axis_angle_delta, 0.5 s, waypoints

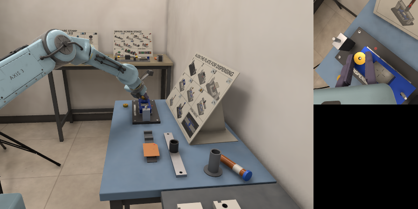R 737 -439 61, 52 -44 -73, -64 -77 0, 24. Camera -252 -386 436, 92 -10 -39, -10 -99 2

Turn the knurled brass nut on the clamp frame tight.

position: -0.1 -0.4 0.0; rotation: 0.00 0.01 1.00 7.6; gripper: 3.6
